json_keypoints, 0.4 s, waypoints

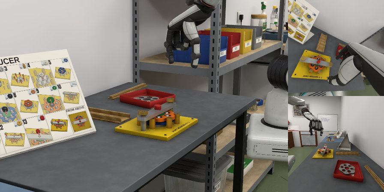R 415 109 234, -1 0 -100, 81 -58 -1, 57, tips 21 12 177, 21 120 178, 9 61 105, -14 57 94, -30 55 84. Base. Camera 159 1693 501, 23 -94 -24, -97 -24 0
{"arm": {"points": [415.4, 108.8, 354.1, 383.3, 131.7, 234.4, 446.0, 86.8, 233.8], "thumb": [21.3, 12.4, 177.0], "index": [21.1, 120.3, 178.3], "middle": [9.1, 61.4, 105.3], "ring": [-14.0, 57.2, 93.8], "little": [-30.1, 55.3, 84.3]}, "base": [0.0, 0.0, 0.000]}

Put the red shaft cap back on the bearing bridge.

{"done": true}
